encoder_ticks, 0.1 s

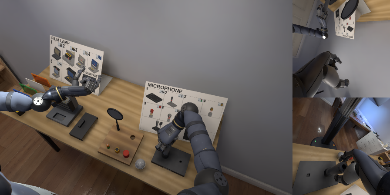R joints 61 28 -72 59 98 -98 -120, 514 -188 943, 0 1 -100, -85 53 0, 45, tips 15 17 124, 23 77 125, 6 77 125, -10 40 66, -22 39 59. L joints 63 72 -87 127 -51 -27 4, 559 201 1221, 95 0 31, -12 92 36, 39, tips 16 -10 124, 15 -84 125, 6 -43 74, -10 -40 66, -22 -40 59. Torso joints 843. Camera 136 -241 1776, 57 25 -78, 41 -91 1
2737,2369,1232,2720,3168,933,683,45,15,17,124,23,77,125,6,77,125,-10,40,66,-22,39,59,2765,2868,1058,3496,1473,1735,2092,39,16,-10,124,15,-84,125,6,-43,74,-10,-40,66,-22,-40,59,843

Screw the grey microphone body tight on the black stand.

2739,2367,1230,2718,3164,931,684,45,15,17,124,23,77,125,6,77,125,-10,40,66,-22,39,60,2764,2868,1058,3495,1472,1736,2093,39,16,-10,124,15,-84,125,6,-43,74,-10,-40,66,-22,-40,60,843
